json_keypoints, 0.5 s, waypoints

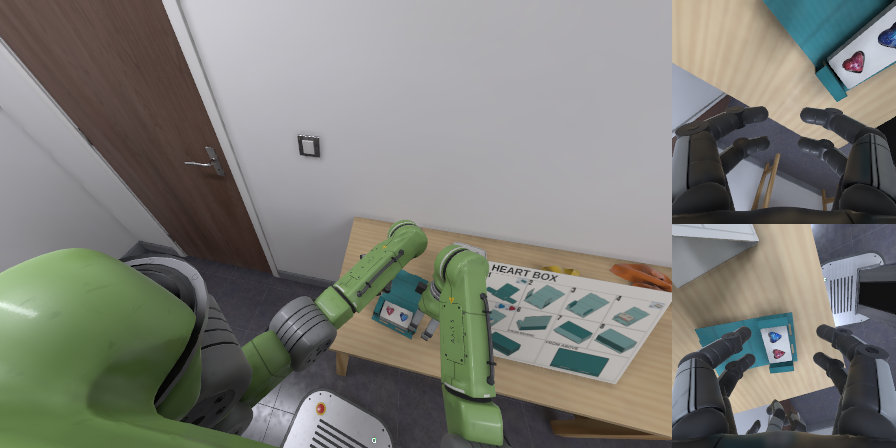R 420 -96 145, 0 0 -100, -98 18 0, 72, tips 18 -44 146, 18 44 146, -18 44 147, -18 -44 147. L 483 81 117, 0 26 -97, -75 -64 -18, 31, tips 18 23 131, 18 -24 131, -18 -23 131, -18 24 131. Base. Head 24 47. Camera 105 30 779, 62 28 -73, 41 -91 0
{"right": {"points": [419.9, -95.9, 264.6, 465.2, -104.4, 144.6, 374.5, -87.6, 144.6], "thumb": [18.4, -43.8, 146.2], "index": [18.4, 44.4, 146.4], "middle": [-18.4, 44.1, 146.7], "ring": [-18.4, -44.4, 146.6]}, "left": {"points": [482.6, 49.6, 232.9, 463.9, 64.7, 112.6, 502.1, 97.2, 121.6], "thumb": [18.5, 23.4, 130.7], "index": [18.4, -23.5, 130.8], "middle": [-18.4, -23.3, 130.6], "ring": [-18.4, 23.6, 130.6]}, "base": [0.0, 0.0, 0.000], "head": [0.424, 0.824]}

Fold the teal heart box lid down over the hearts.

{"right": {"points": [419.3, -95.1, 265.0, 464.8, -103.6, 145.0, 373.9, -86.8, 145.0], "thumb": [18.4, -44.4, 146.2], "index": [18.4, 44.7, 146.4], "middle": [-18.4, 44.6, 146.7], "ring": [-18.4, -44.6, 146.6]}, "left": {"points": [482.1, 50.5, 233.2, 463.6, 65.5, 112.9, 501.7, 97.9, 121.8], "thumb": [18.5, 23.6, 130.7], "index": [18.4, -23.2, 130.7], "middle": [-18.4, -23.6, 130.5], "ring": [-18.4, 23.9, 130.5]}, "base": [29.8, -75.3, 0.177]}
